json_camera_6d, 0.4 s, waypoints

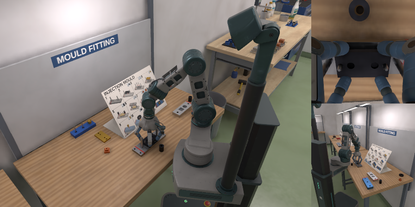R -35 195 1304, 0 81 59, -100 4 -5, 69, tips 0 -44 156, 44 0 156, 0 44 157, -44 0 157. Base. Camera 1819, -1 -81 -59
{"arm": {"position": [-0.035, 0.195, 1.304], "rotation": [0.063, 0.586, -0.808, -0.998, 0.035, -0.052], "gripper": 0.069, "thumb": [0.000, -0.044, 0.156], "index": [0.044, 0.000, 0.156], "middle": [0.000, 0.044, 0.157], "ring": [-0.044, 0.000, 0.157]}, "base": [0.000, 0.000, 0.000]}

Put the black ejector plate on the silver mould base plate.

{"arm": {"position": [-0.035, 0.202, 1.309], "rotation": [0.065, 0.585, -0.808, -0.998, 0.044, -0.048], "gripper": 0.016, "thumb": [0.000, -0.025, 0.151], "index": [0.014, 0.001, 0.145], "middle": [-0.003, 0.012, 0.145], "ring": [-0.012, 0.001, 0.145]}, "base": [0.000, 0.000, 0.000]}
